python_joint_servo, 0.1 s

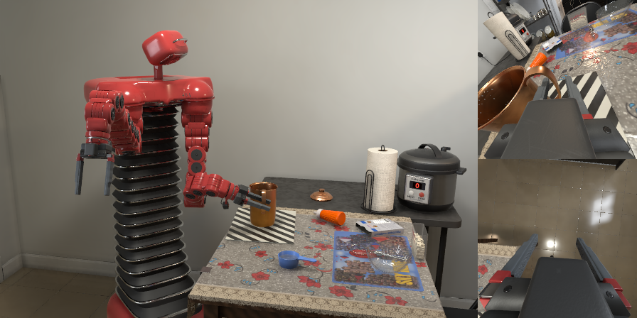R joints 17 37 6 6 -9 -36 12, 709 -495 347, 31 -25 -92, -70 -72 -4, 80. L joints -31 5 -1 30 -76 -35 28, 570 239 124, 47 80 -37, 75 -59 -32, 33. Torso joints 578. Camera 2069 -869 779, -81 53 -24, 54 84 0
right.servo_j([0.298, 0.641, 0.097, 0.099, -0.149, -0.632, 0.209])
right.gripper.move(0.080)
left.servo_j([-0.548, 0.089, -0.012, 0.519, -1.327, -0.609, 0.491])
left.gripper.move(0.033)
torso.move(0.578)

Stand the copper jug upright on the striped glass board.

right.servo_j([0.298, 0.639, 0.097, 0.101, -0.148, -0.633, 0.208])
left.servo_j([-0.571, 0.090, -0.025, 0.520, -1.368, -0.610, 0.481])
torso.move(0.579)
